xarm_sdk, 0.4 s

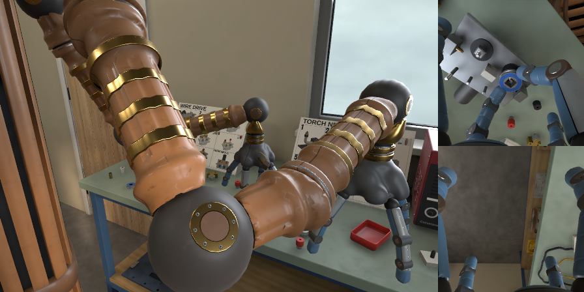R 457 -560 207, 0 0 -100, 93 -38 0, 195, tips 0 -110 179, 109 0 179, 0 109 179, -109 0 179. L 555 -144 98, 0 0 -100, -95 -32 0, 31, tips 0 26 178, 116 0 177, 0 -25 178, -116 0 177. Base. Camera -91 -793 606, 57 74 -35, 79 -61 -1
right.set_servo_cartesian([456.7, -560.5, 206.8, -180.0, 0.1, 67.8])
right.set_gripper_position(850)
right.move_thumb(0.0, -109.6, 178.9)
right.move_index(109.4, 0.0, 179.0)
right.move_middle(0.0, 109.4, 179.0)
right.move_ring(-109.4, 0.0, 179.0)
left.set_servo_cartesian([555.0, -144.2, 98.1, -179.9, -0.3, -71.2])
left.set_gripper_position(136)
left.move_thumb(0.0, 25.7, 178.3)
left.move_index(115.6, 0.0, 176.9)
left.move_middle(0.1, -25.1, 178.2)
left.move_ring(-115.9, 0.0, 177.2)
base.move(0.0, 0.0, 0.0)

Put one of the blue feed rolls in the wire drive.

right.move_index(109.3, -0.1, 179.0)
right.move_ring(-109.3, -0.1, 179.0)
left.set_servo_cartesian([555.0, -144.6, 87.7, -180.3, -0.6, -71.1])
left.set_gripper_position(72)
left.move_thumb(0.0, 14.3, 172.9)
left.move_index(115.2, 0.0, 177.1)
left.move_middle(0.2, -8.9, 170.4)
left.move_ring(-115.6, 0.0, 177.3)
base.move(0.1, -0.1, 0.0)
